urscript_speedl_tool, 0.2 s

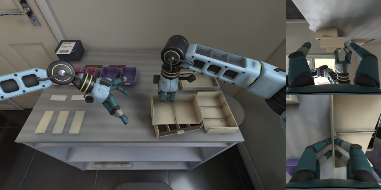R 89 452 329, -1 100 -1, 0 -1 -100, 0, tips 18 -8 131, 19 6 130, -19 7 131, -19 -8 131. L -54 404 281, 78 62 0, 0 0 100, 93, tips 19 47 131, 19 -62 131, -19 -94 113, -19 94 114. Base. Head 0 53. Camera 532, 0 80 60, 100 0 0

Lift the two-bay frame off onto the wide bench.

speedl(in_tool([0.002, 0.000, -0.027, 0.00, 0.00, 0.00]), a=5) # right
rq_move(255) # right
set_thumb([0.000, 0.000, 0.000]) # right
set_index([0.000, 0.000, 0.000]) # right
set_middle([0.000, 0.000, 0.000]) # right
set_ring([0.000, 0.000, 0.000]) # right
speedl(in_tool([0.000, 0.000, 0.000, 0.00, 0.00, 0.00]), a=5) # left
rq_move(42) # left
set_thumb([0.000, 0.000, 0.000]) # left
set_index([0.000, 0.000, 0.000]) # left
set_middle([0.000, 0.000, 0.000]) # left
set_ring([0.000, 0.000, 0.000]) # left
set_base([0.000, 0.000, 0.00])
set_head([0.00, 0.00])
